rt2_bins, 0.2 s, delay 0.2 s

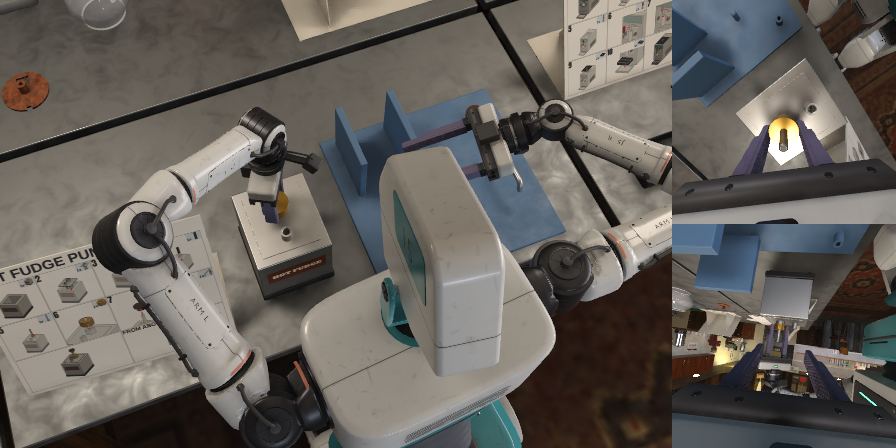R 370 -173 273, 22 93 -29, -97 23 0, 75. L 451 78 190, 1 0 -100, -84 54 -1, 50. Base. Camera -189 240 1460, 39 -18 -90, -42 -91 -1

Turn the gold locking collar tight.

0 128 128 128 128 128 128 105 128 128 128 130 128 69 166 128 128 128
